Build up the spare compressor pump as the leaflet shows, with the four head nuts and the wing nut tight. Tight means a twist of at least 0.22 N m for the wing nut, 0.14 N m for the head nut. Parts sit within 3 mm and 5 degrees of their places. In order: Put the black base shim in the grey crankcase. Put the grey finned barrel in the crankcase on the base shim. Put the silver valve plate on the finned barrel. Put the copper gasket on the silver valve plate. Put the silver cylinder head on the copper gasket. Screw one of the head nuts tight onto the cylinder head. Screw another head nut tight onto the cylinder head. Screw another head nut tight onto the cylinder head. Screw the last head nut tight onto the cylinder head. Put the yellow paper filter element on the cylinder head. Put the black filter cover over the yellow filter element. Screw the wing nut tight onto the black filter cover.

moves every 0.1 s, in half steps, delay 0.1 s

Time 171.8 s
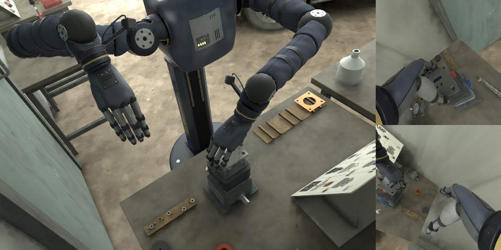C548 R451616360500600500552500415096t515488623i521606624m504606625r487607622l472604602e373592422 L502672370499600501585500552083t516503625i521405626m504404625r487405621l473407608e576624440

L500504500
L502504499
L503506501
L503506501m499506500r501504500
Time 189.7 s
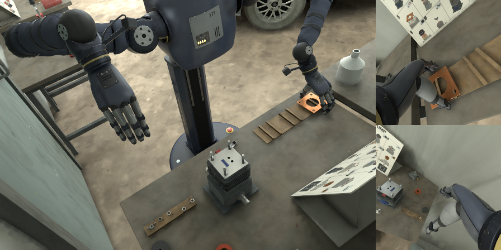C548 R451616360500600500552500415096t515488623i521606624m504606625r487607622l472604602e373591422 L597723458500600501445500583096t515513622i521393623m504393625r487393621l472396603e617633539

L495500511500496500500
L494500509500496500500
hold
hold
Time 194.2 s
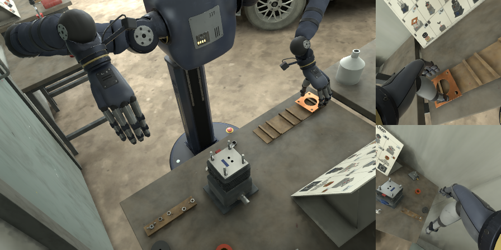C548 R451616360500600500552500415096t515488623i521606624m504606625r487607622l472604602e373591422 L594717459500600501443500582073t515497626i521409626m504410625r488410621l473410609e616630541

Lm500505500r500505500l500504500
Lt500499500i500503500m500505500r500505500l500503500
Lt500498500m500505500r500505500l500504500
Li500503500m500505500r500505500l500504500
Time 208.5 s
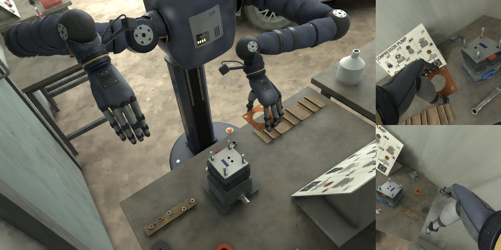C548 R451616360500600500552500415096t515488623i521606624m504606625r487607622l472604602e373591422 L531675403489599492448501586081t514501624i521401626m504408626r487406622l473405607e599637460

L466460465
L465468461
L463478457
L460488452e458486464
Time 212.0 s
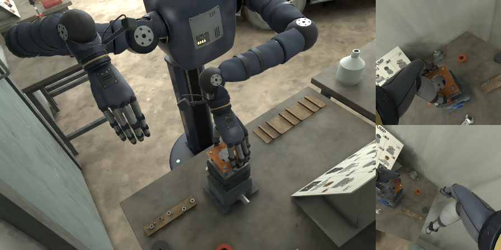C548 R451616360500600500552500415096t515488623i521606624m504606625r487607622l472604602e373591422 L501674369487599491450501587081t515500625i520401626m505408626r487406622l472405607e566626436

L500508500
L500508500
L500508500
L500508500
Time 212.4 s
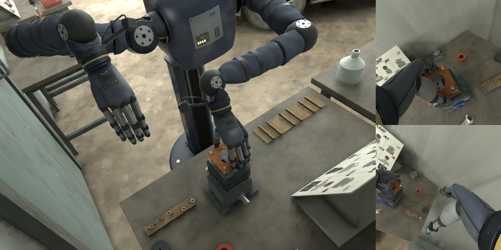C548 R451616360500600500552500415096t515488623i521606624m504606625r487607622l472604602e373591422 L501677369487599491450501587081t515500625i520401626m505408626r487406622l472405607e566628436

L500508500
L502510499
L502510499
L502508499
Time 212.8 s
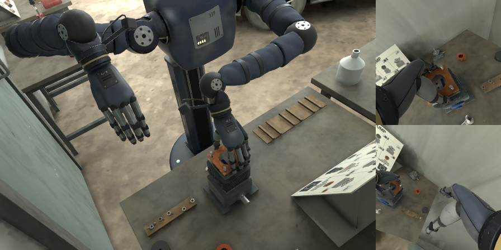C548 R451616360500600500552500415096t515488623i521606624m504606625r487607622l472604602e373591422 L501679369487599491450501587081t515500625i520401626m505408626r487406622l472405607e566629436

hold
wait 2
Lt500492501i500503501m500501500r500501500
Lt500499500i500501500m499500500r500500501l500499500
Lt500501500i500499500m500498500r500498500
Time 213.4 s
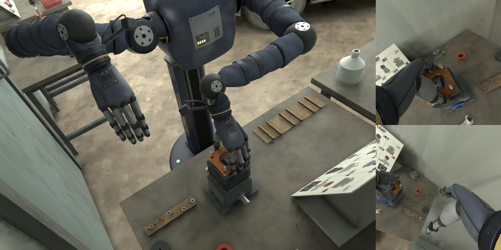C548 R451616360500600500552500415096t515488623i521606624m504606625r487607622l472604602e373591422 L501680369487599491450501587082t515501625i520400626m505408626r487406622l472405607e565629436

Lt500502500i500497499m500497500r500497500l500498499
Lt500503500i500496498m501496500r500496500l500496498
Lt500508499i500491496m500488500r500490500l500492496
Lt500511497i500490495m500485498r500489498l499486492
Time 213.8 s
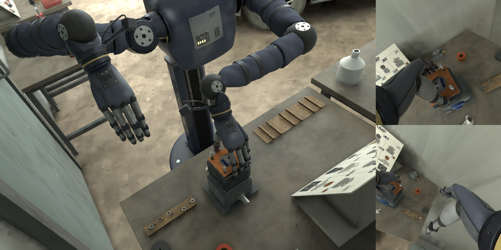C548 R451616360500600500552500415096t515488623i521606624m504606625r487607622l472604602e373591422 L502680369487599491450501587090t515505624i520397625m505403626r487401623l473404606e565629436

Lt500508497i501494497m499490498r500491498l499490494
Li501500501l499496497
hold
Lt502500500l499497498
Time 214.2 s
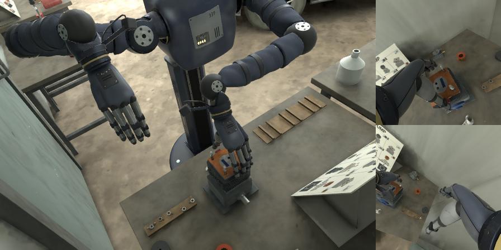C548 R451616360500600500552500415096t515488623i521606624m504606625r487607622l472604602e373591422 L502680369487599491450501587096t515515621i521390622m504391624r487391621l472395602e565629436

hold
Lt500501500
Lt499500500l500498499
hold
L499494503l500500499
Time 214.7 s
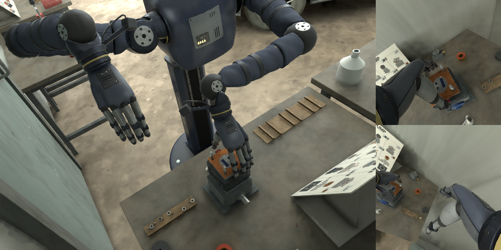C548 R451616360500600500552500415096t515488623i521606624m504606625r487607622l472604602e373591422 L502680369487599491450501587096t515515622i521391623m504391624r487391621l472392600e565629436

L499486503l500501500
L499472503
L501458504e504472499
L506450508
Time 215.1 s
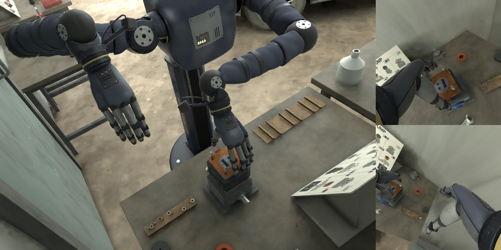C548 R451616360500600500552500415096t515488623i521606624m504606625r487607622l472604602e373591422 L501675370487599491450501587096t515514622i521391623m504391624r487391621l472393600e566628436

L516452516501504497500
L533464526503508493500
L549478536506510491500
L557490543508510490500
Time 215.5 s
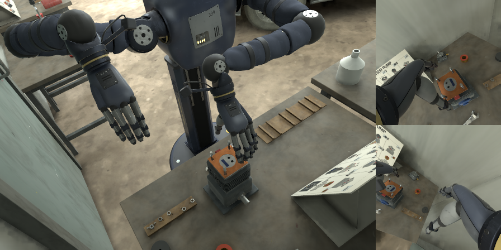C548 R451616360500600500552500415096t515488623i521606624m504606625r487607622l472604602e373591422 L507666374490599493453502588096t515514622i521391623m504391624r487391621l472393600e570622438

L559492547508512490500e555482527
L557494548508512490500
L557496548506512491500
L557498548504514492500
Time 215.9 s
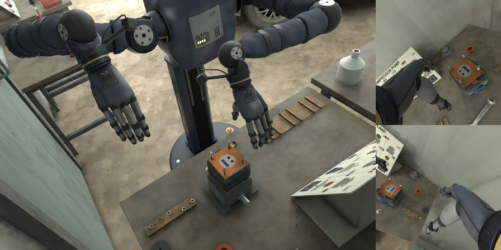C548 R451616360500600500552500415096t515488623i521606624m504606625r487607622l472604602e373591422 L520665384497600498461501592096t515514622i521391623m504391624r487391621l472393600e583619444

L557498548502518496500
L557498548502518499500e568494560
L559498547503518501500
L559498547502518499500
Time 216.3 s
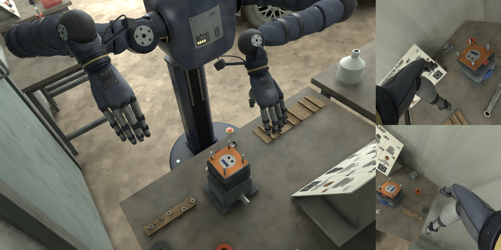C548 R451616360500600500552500415096t515488623i521606624m504606625r487607622l472604602e373591422 L532664395500600500474500596096t515514622i521391623m504391624r487391621l472393600e597618455

L559500549500518500500
L557502551500518500500
L559502549501518502500e549500585
L557500548501518502500
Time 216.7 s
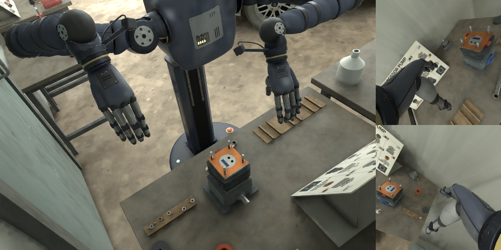C548 R451616360500600500552500415096t515488623i521606624m504606625r487607622l472604602e373591422 L545664406500600500487500599096t515514622i521391623m504391624r487391621l472393600e610619471

L559498549500518500500
L555500547500516500500
L548500542500514500500
L539500531502512499500
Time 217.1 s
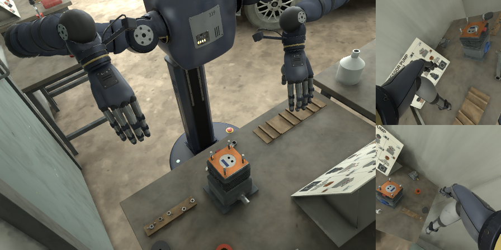C548 R451616360500600500552500415096t515488623i521606624m504606625r487607622l472604602e373591422 L557664416500600499500501600096t515514622i521391623m504391624r487391621l472393600e619619492

L526500521502508499500
L514500513
hold
L503500501
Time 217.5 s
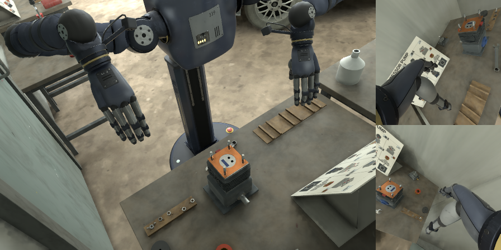C548 R451616360500600500552500415096t515488623i521606624m504606625r487607622l472604602e373591422 L562664420500600500505500600096t515514622i521391623m504391624r487391621l472393600e621620502

hold
hold
hold
B504500500
B517500500
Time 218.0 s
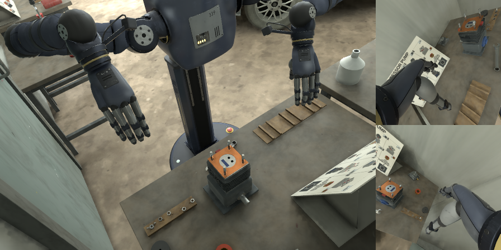C548 R451616360500600500552500415096t515488623i521606624m504606625r487607622l472604602e373591422 L563664420500600500505500600096t515514622i521391623m504391624r487391621l472393600e621620502

L501502497 B531500500
L506506491501502502500 B537500500
B533500500
L500500500 B520500500
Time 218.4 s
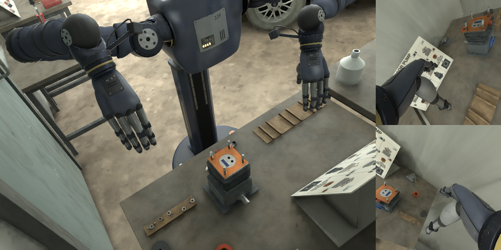C548 R457616351500600500552500415096t515488623i521606624m504606625r487607622l472604602e379591413 L568664411500600500506500600096t515514622i521391623m504391624r487391621l472393600e627620493

hold
hold
hold
hold
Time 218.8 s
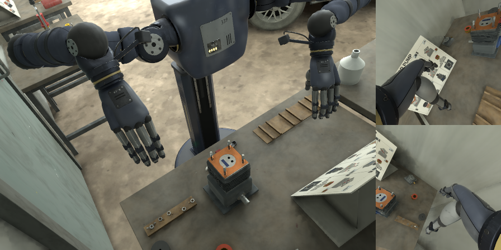C548 R460616347500600500552500415096t515488623i521606624m504606625r487607622l472604602e381591408 L571664407500600500506500600096t515514622i521391623m504391624r487391621l472393600e629620489

hold
hold
hold
hold
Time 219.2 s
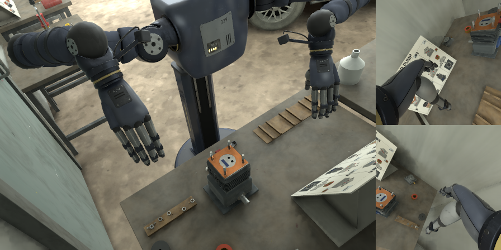C548 R460617346500600500552500415096t515488623i521606624m504606625r487607622l472604602e381591408 L571665406500600500506500600096t515514622i521391623m504391624r487391621l472393600e629620489

hold
hold
hold
Ri501500500r500489501l500498501
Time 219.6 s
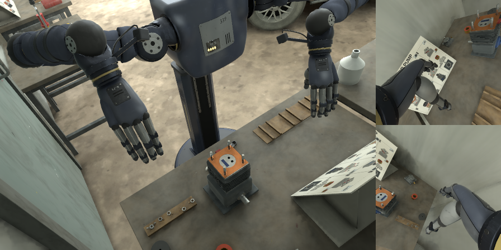C548 R460616347500600500552500415096t515488623i521606624m504606625r487607622l472604602e381591408 L571664407500600500506500600096t515514622i521391623m504391624r487391621l472393600e629620489

Ri502500500m501500500r500458494l502476507
Ri502500500m502500500r502437467l506446496
Rr503451448l507440468
Rr502479458l505463455
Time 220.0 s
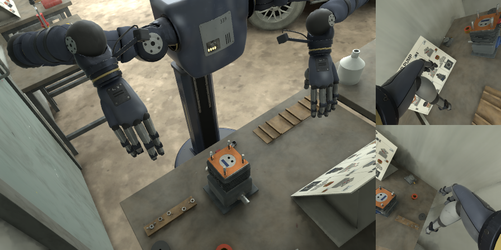C548 R460616347500600500552500415096t515488623i523605624m505606625r488560612l474575609e381591408 L571664407500600500506500600096t515514622i521391623m504391624r487391621l472393600e629620489

Rl501490466
hold
Rr500500498l500502495
Rr500500498l500501497
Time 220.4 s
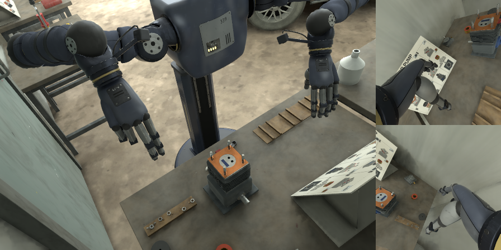C548 R460616347500600500552500415096t515488623i523606624m506606625r490539570l478538563e381591408 L571665407500600500506500600096t515514622i521391623m504391624r487391621l472393600e629620489

R498504494501500497500r500500498l501500498
R495508486501502494500r500500498
R491514477503504491500
R488522469504504488500
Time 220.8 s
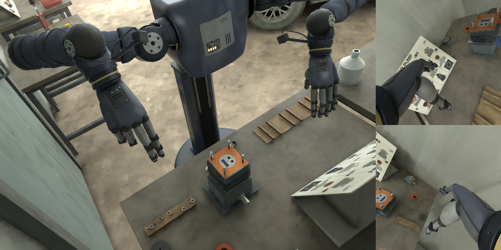C548 R459617345502600500552499414096t515488623i523606624m506606625r490539568l479539560e381593408 L571665407500600500506500600096t515514622i521391623m504391624r487391621l472393600e629620489

R491530462505502487500r500501499
R495540457506502484500e498554477
R500550451506502484500e503566469
R512558448507500485500e510568462
